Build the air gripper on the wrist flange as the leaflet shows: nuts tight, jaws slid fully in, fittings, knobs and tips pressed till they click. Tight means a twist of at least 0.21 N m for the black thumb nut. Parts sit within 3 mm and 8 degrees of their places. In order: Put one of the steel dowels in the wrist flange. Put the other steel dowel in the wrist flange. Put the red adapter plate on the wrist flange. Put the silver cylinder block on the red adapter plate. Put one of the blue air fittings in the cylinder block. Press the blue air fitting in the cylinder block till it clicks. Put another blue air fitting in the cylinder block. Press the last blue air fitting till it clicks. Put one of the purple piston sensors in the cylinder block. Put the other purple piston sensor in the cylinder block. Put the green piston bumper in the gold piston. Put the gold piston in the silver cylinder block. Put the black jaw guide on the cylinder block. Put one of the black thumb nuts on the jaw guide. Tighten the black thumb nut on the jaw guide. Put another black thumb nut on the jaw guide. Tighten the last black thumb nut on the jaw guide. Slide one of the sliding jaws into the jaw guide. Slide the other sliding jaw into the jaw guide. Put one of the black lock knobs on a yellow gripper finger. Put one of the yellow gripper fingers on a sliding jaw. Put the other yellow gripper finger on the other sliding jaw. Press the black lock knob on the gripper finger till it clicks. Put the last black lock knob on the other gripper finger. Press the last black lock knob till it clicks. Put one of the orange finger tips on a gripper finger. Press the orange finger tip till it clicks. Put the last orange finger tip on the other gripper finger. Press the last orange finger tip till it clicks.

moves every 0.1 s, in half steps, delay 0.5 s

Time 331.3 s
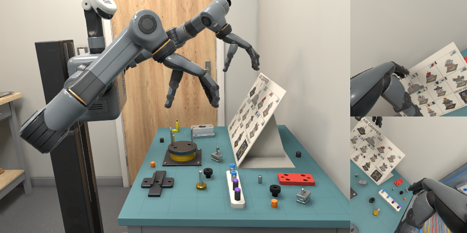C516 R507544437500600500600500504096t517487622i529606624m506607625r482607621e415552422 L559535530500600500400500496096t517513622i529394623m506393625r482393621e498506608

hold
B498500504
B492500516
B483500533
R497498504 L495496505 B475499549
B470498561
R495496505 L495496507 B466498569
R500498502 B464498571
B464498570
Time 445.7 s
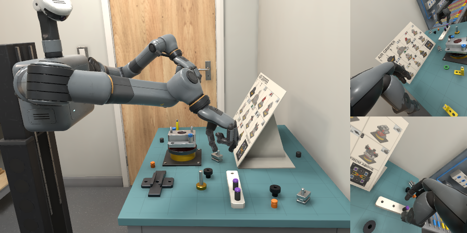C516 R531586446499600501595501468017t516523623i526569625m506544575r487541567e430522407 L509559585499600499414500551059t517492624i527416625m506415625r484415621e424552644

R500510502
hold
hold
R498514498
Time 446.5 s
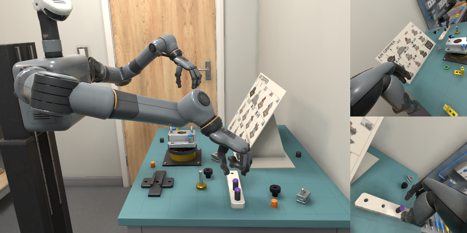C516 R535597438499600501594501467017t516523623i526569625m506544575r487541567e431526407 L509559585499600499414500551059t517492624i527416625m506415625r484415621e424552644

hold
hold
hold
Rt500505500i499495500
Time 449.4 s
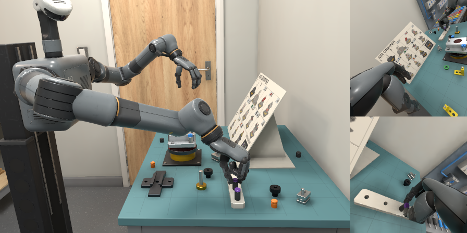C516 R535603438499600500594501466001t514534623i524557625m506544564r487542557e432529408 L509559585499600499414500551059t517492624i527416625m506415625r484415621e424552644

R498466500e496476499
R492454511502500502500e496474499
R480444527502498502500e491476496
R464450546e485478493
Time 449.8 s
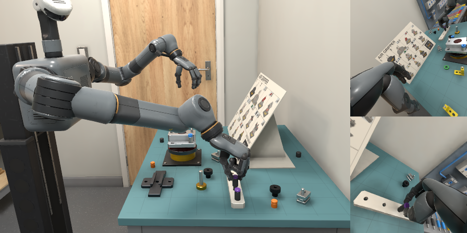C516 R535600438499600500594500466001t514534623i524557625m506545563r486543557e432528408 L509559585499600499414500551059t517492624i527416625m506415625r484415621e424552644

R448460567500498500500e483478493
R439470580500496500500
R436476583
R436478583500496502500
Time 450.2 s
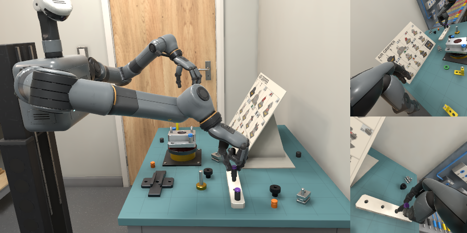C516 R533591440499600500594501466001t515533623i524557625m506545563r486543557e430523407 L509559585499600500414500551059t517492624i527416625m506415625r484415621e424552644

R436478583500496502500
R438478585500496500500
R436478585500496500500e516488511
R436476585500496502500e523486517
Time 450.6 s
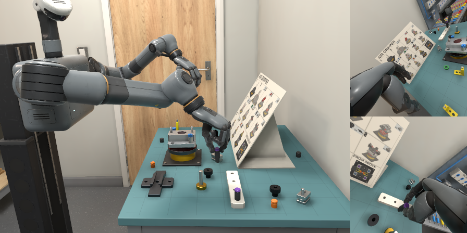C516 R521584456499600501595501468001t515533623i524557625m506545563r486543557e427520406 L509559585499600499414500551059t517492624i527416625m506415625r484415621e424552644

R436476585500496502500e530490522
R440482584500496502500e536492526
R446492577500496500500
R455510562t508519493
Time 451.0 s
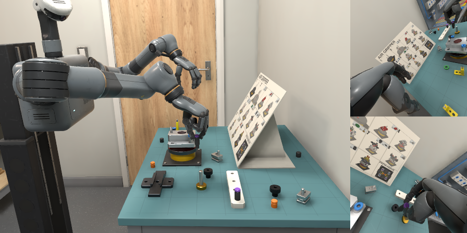C516 R507579474499600500596501471001t515533623i524557625m506545563r486543557e429518407 L509559585499600500414500551059t517492624i527416625m506415625r484415621e424552644

R471530541502498502500
R485540522
R493538507
R496526499
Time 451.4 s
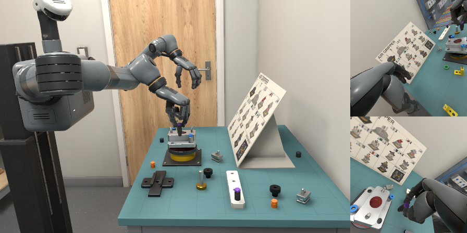C516 R494575491499600500597501474001t515533623i524557625m506545563r486543557e436517412 L509559585499600500414500551059t517492624i527416625m506415625r484415621e424552644

hold
hold
hold
R500502500498500498500
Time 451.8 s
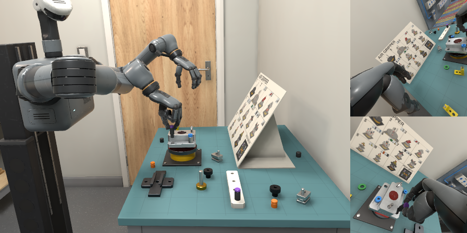C516 R490581497498600501597502475002t517533623i524558625m506545563r486543557e441521415 L509559585499600500414500551059t517492624i527416625m506415625r484415621e424552644

R500504498496500497500
hold
hold
hold
hold
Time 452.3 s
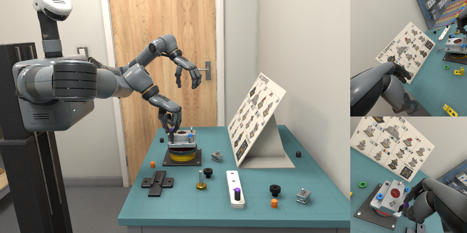C516 R490583497498600501597502475002t517533623i524558625m506545563r486543557e441521415 L509559585499600499414500551059t517492624i527416625m506415625r484415621e424552644

R498502500
R498502500498500502500
R498502498
R500502500
R500504500
R500504500
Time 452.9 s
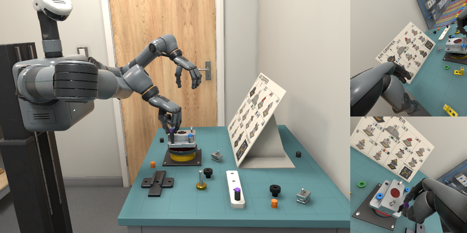C516 R490584497499600499597501475002t517533623i524558625m506545563r486543557e441522415 L509559585499600499414500551059t517492624i527416625m506415625r484415621e424552644

hold
R500502500
R500502500
R500504500
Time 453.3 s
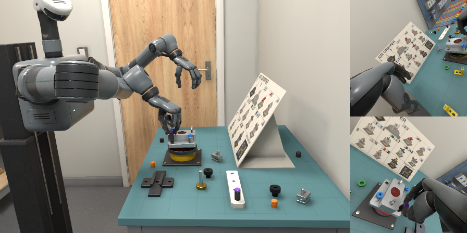C516 R489584497498600498597501475002t517533623i524558625m506545563r486543557e442522416 L509559585499600499414500551059t517492624i527416625m506415625r484415621e424552644

R500508500
R500510500
R500510500
R500508500
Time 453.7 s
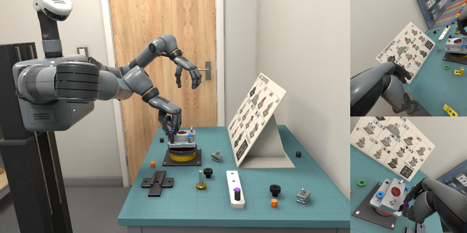C516 R490585497498600498597501475002t517533623i524558625m506545563r486543557e442522416 L509559585499600499414500551059t517492624i527416625m506415625r484415621e424552644

R498508500
R498508500
hold
hold
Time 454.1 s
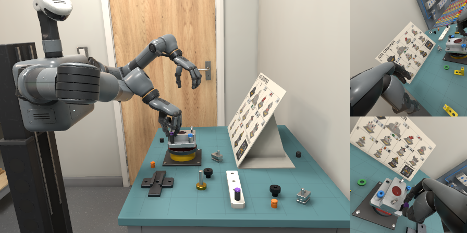C516 R490587497498600498597501475002t517533623i524558625m506545563r486543557e442523416 L509559585499600499414500551059t517492624i527416625m506415625r484415621e424552644

R500500500
hold
hold
hold
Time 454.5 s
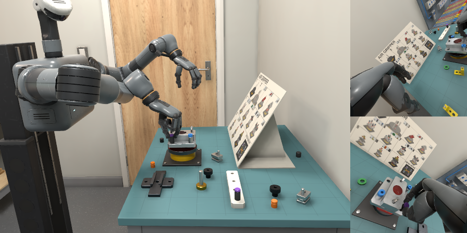C516 R490588497499600498597501475002t517533623i524558625m506545563r486543557e442524416 L509559585499600499414500551059t517492624i527416625m506415625r484415621e424552644

hold
hold
Rt503511497i499489496
Rt500501500i500499500
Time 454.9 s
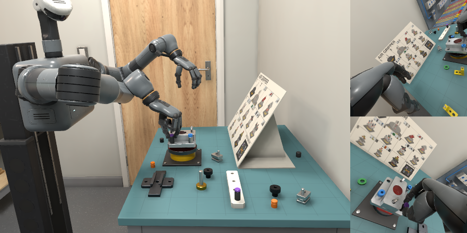C516 R490588497498600498597501475002t517533623i524558625m506545563r486543557e442524416 L509559585499600499414500551059t517492624i527416625m506415625r484415621e424552644

Rt500499500i500501500
Rt500499500i500501500
Rt501498500i500501500
Rt501498500i500502500
Rt501495500i501506500m500499504r500499503
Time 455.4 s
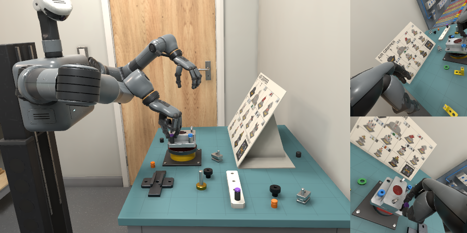C516 R490588497498600498597501475003t516532623i525558625m506545563r486543557e442524416 L509559585499600499414500551059t517492624i527416625m506415625r484415621e424552644

Rt500496500m500499507r500499505
Rt500498500m500498507r500499505
Ri500501500m500500506r500499505
Rm500500504r500499505
Rm500501503
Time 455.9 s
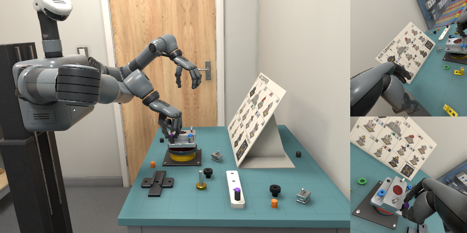C516 R490588497498600498597501475007t517529623i525561625m506545564r486543557e442524416 L509559585499600499414500551059t517492624i527416625m506415625r484415621e424552644

hold
Rr500500501
Rm500500501
R500492500t500497500i500503499
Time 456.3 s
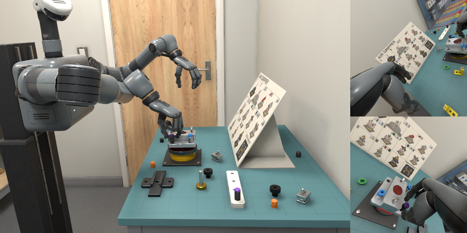C516 R490588497498600498597501475012t517526623i525566625m506543572r487541563e442524416 L509559585499600499414500551059t517492624i527416625m506415625r484415621e424552644

R502478500
R505462495i500503500
R509450484
R518454463
R533476435502502500500
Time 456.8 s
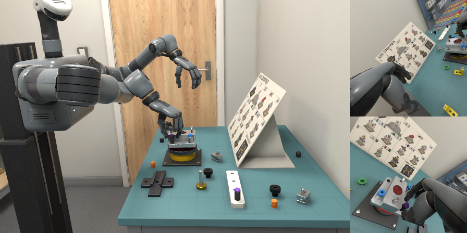C516 R490587497498600498597501475012t517526623i525566625m506544575r487540566e442524416 L509559585499600499414500551059t517492624i527416625m506415625r484415621e424552644

R547496418
R553508411500504500500e452496466
R555512411500504498500e456494473
R554512413e462496478
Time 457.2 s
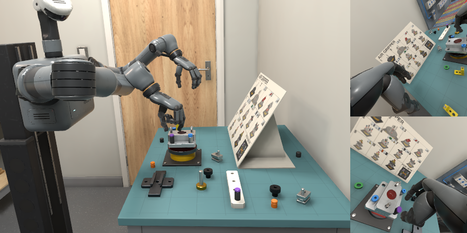C516 R492578493499600498597501475016t517524623i526569625m506544575r487540567e438519413 L509559585499600499414500551059t517492624i527416625m506415625r484415621e424552644

R552512413500502498500
R553512411502504500500
R553512411502504500500
R554512413500504498500
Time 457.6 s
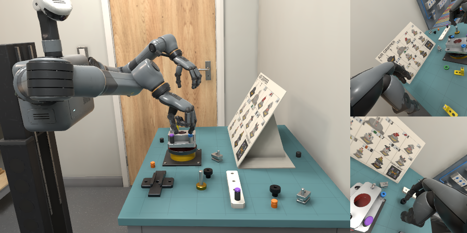C516 R503579475499600499596501472016t517524623i526569625m506544575r487540567e428518406 L509559585499600499414500551059t517492624i527416625m506415625r484415621e424552644

R554512413500504498500
R554512413
R552514415500502498500e507502504
R549518420500504498500
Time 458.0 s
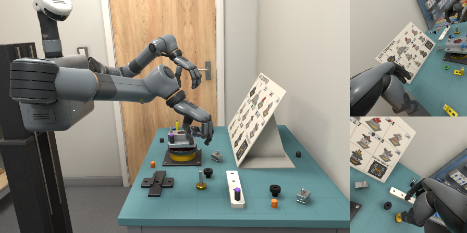C516 R515582456499600500596501470016t517524623i526569625m506544575r487540567e423519403 L509559585499600499414500551059t517492624i527416625m506415625r484415621e424552644

R542526433
R530540451500502500500
R518546469
R509542487
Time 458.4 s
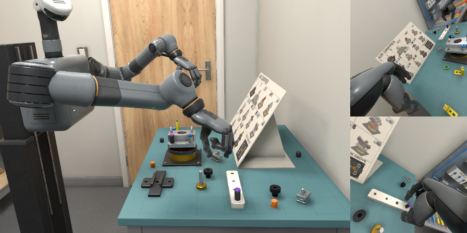C516 R526585437499600500595501468016t517524623i526569625m506544575r487540567e423520403 L509559585499600499414500551059t517492624i527416625m506415625r484415621e424552644

R503532496
hold
hold
hold
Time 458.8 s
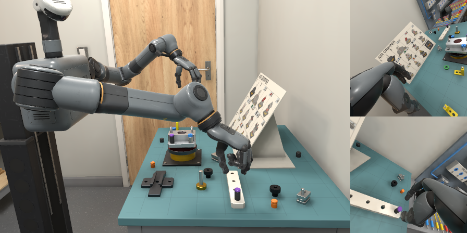C516 R533593426499600501594501467016t517524623i526569625m506544575r487540567e426524404 L509559585499600500414500551059t517492624i527416625m506415625r484415621e424552644

hold
R500516500
R500532500500502498500
R500536500
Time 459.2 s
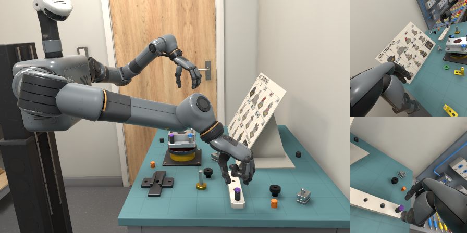C516 R534597425499600500594501467016t517524623i526569625m506544575r487540567e426526404 L509559585499600499414500551059t517492624i527416625m506415625r484415621e424552644

R500528500
R500516500
hold
hold
hold
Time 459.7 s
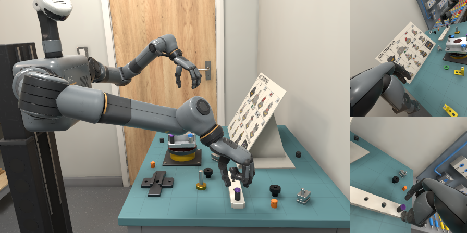C516 R534601425500600501594500466016t517524623i526569625m506544575r487540567e427528405 L509559585499600499414500551059t517492624i527416625m506415625r484415621e424552644

Rt500505500i500495500
hold
Rt500505500i500495500
Rt500504500i500495500
Rt500503500i500495500
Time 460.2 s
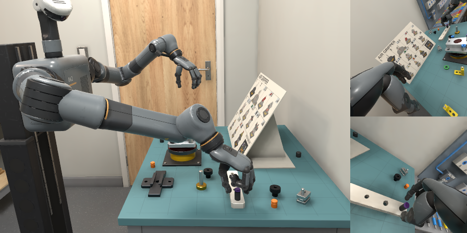C516 R534604425500600501594500466016t517524623i526569625m506544575r487540567e427529405 L509559585499600499414500551059t517492624i527416625m506415625r484415621e424552644

Rt500503500i500494500
Rt500504500i500494500
Rt500500499i500498499
Rt501507498i500492497m500500499r500500499
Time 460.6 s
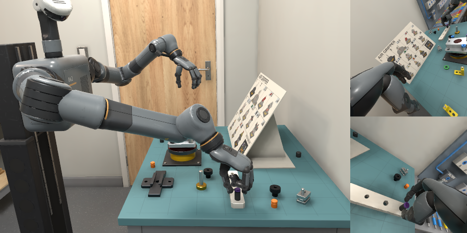C516 R534604425500600501594500466008t517529623i525563625m506544575r487540567e427529405 L509559585499600499414500551059t517492624i527416625m506415625r484415621e424552644

Rt502515495i499485493m500500497r500500497
Rt502521493i498481491
Rm500500497r500500497
Rt504519493m500500497r500500497
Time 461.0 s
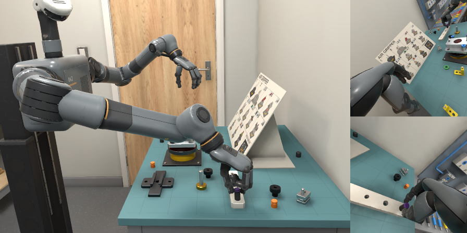C516 R534604425500600501594500466004t517531624i525559626m506544575r487540567e427529405 L509559585499600499414500551059t517492624i527416625m506415625r484415621e424552644

Rt506519494m500500497r500500497
Rm500500497r500500497
Rt507512497i499488496m500500497r500500497
Rt506507498i499493498m500500497
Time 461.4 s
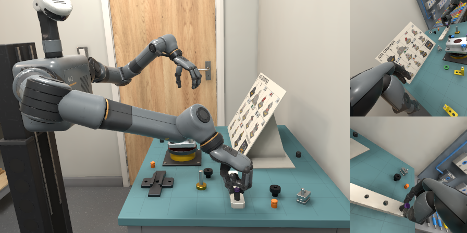C516 R534604425500600501594500466001t514533623i524557624m506544572r487541563e427529405 L509559585499600499414500551059t517492624i527416625m506415625r484415621e424552644

Rm500500497r500501498
R502498502m500500497r500501498
R502496502
R500492500
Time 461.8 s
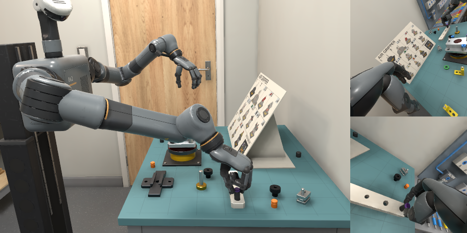C516 R534604425500600501594500466001t514533623i524557624m506544568r487541560e427529405 L509559585499600499414500551059t517492624i527416625m506415625r484415621e424552644

R500488500t502509498i499490497m500501499r500501499
R500486500t502510498i499490496
R500484502
R498482502t503511497i499490496
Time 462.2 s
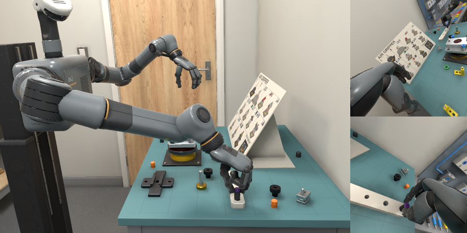C516 R534604426500600501594500466003t517532623i525558625m506544564r487542557e428529405 L509559585499600499414500551059t517492624i527416625m506415625r484415621e424552644

R498474500502500502500i499490496
R498464500t503512497i499489496
R497450505e494474499
R494434519t503512496i499488495e496466501
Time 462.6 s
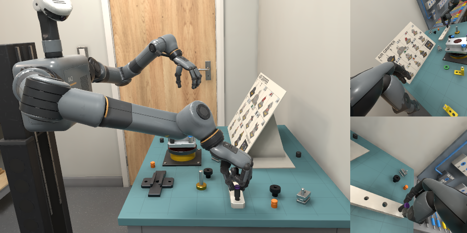C516 R534601425500600501594500466003t516532623i524558625m506545563r486542556e427528405 L509559585499600499414500551059t517492624i527416625m506415625r484415621e424552644

R488428540t503513496
R479432565500502500500t503514496i499486495
R475444585t503515495i499485494
R473458595498502502500t504517494i499483493
